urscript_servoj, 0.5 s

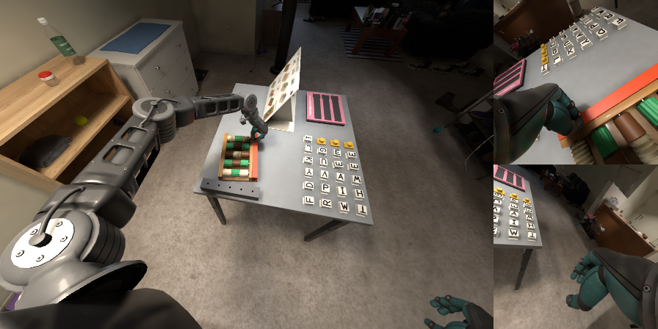R joints 7 50 -3 132 35 -92 40, 465 -324 180, 0 0 -100, 99 -16 0, 31, tips 15 24 124, 24 70 125, 6 70 125, -10 40 66. L joints 81 49 -101 56 112 -57 -47, 631 422 58, -19 19 -96, -66 70 27, 0, tips 14 -42 124, 23 -45 123, 6 -47 124, -10 -42 57. Torso joints 376. Base. Head 46 57. Camera 209 50 697, 38 39 -84, 72 -70 0
servoj([0.1285, 0.8774, -0.0571, 2.3103, 0.6144, -1.6131, 0.7064]) # right
rq_move(173) # right
set_thumb([0.015, 0.024, 0.124]) # right
set_index([0.024, 0.070, 0.125]) # right
set_middle([0.006, 0.070, 0.125]) # right
set_ring([-0.010, 0.040, 0.066]) # right
servoj([1.4149, 0.8593, -1.7575, 0.9724, 1.9519, -0.9936, -0.8252]) # left
rq_move(255) # left
set_thumb([0.014, -0.042, 0.124]) # left
set_index([0.023, -0.045, 0.123]) # left
set_middle([0.006, -0.047, 0.124]) # left
set_ring([-0.010, -0.042, 0.057]) # left
set_torso([0.376])
set_base([0.000, 0.000, 0.0000])
set_head([0.7994, 1.0009])

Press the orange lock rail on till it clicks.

servoj([0.1291, 0.8784, -0.0550, 2.3123, 0.6169, -1.6159, 0.7067]) # right
set_index([0.023, 0.070, 0.125]) # right
set_ring([-0.010, 0.040, 0.065]) # right
servoj([1.4273, 0.8875, -1.7611, 1.0232, 1.9278, -0.9971, -0.7955]) # left
rq_move(254) # left
set_thumb([0.017, -0.063, 0.115]) # left
set_index([0.021, -0.041, 0.122]) # left
set_middle([0.005, -0.040, 0.119]) # left
set_base([0.000, 0.000, -0.0001])
